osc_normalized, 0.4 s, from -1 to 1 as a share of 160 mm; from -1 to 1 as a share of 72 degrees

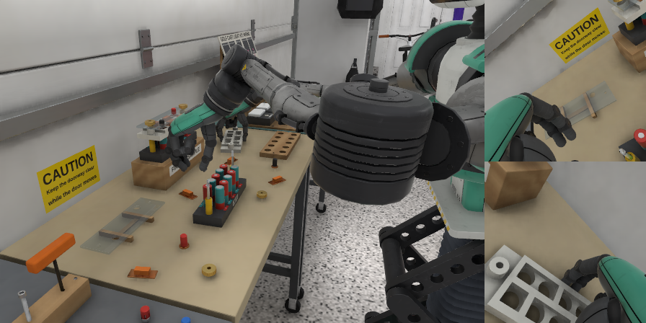R 641 -436 868, 0 0 -100, 98 21 0, 63, tips 16 8 125, 24 86 126, 6 86 125, -10 40 63, -21 40 56. L 548 142 1013, 2 -1 -100, -100 -4 -1, 22, tips 15 -28 125, 24 -65 125, 7 -66 125, -10 -39 64, -22 -40 58. Base. Camera 278 766 1298, 24 -89 -38, -96 -27 0

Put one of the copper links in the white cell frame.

[0.002, 0.002, 0.125, 0.001, -0.003, 0.000, -0.01, 0.000, 0.000, 0.000, 0.000, 0.000, 0.000, 0.000, 0.000, 0.000, 0.000, 0.000, -0.008, -0.002, 0.003, -0.015, 0.125, 0.478, -0.223, 0.005, 0.006, 0.056, 0.53, 0.000, 0.000, 0.000, 0.000, 0.000, 0.000, 0.000, 0.000, 0.000, 0.001, -0.008, 0.010, 0.000, 0.000, 0.000, 0.000, 0.000, 0.000]
